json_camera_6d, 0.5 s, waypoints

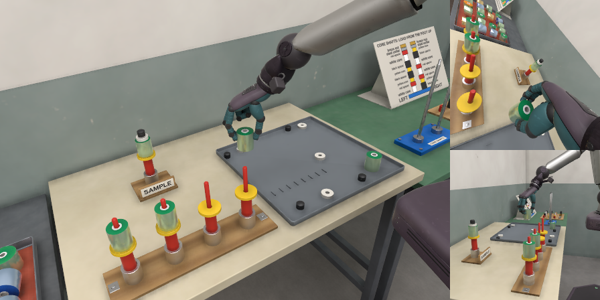R 52 -39 844, 7 84 54, -98 -5 21, 36, tips 15 21 124, 24 71 125, 6 72 125, -10 43 56, -22 42 51. Base. Camera 628, -7 -84 -53
{"arm": {"position": [0.052, -0.039, 0.844], "rotation": [-0.207, 0.541, -0.815, -0.976, -0.052, 0.213], "gripper": 0.036, "thumb": [0.015, 0.021, 0.124], "index": [0.024, 0.071, 0.125], "middle": [0.006, 0.072, 0.125], "ring": [-0.010, 0.043, 0.056], "little": [-0.022, 0.042, 0.051]}, "base": [0.000, 0.000, 0.000]}

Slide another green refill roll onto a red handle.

{"arm": {"position": [-0.043, 0.006, 0.686], "rotation": [0.027, 0.532, -0.846, -0.997, 0.070, 0.012], "gripper": 0.021, "thumb": [0.017, 0.046, 0.117], "index": [0.023, 0.060, 0.122], "middle": [0.006, 0.060, 0.121], "ring": [-0.010, 0.043, 0.056], "little": [-0.021, 0.041, 0.052]}, "base": [0.000, 0.000, 0.000]}
